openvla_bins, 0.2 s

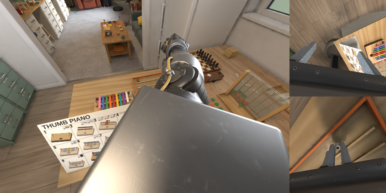R 204 -217 994, 0 61 79, 97 20 -16, 15. L -568 89 209, 0 62 79, 41 -72 56, 110. Head -66 52. Camera 1469, 0 -62 -79

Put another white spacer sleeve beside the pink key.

120 121 107 129 131 132 0 128 128 128 128 128 128 255 128 128
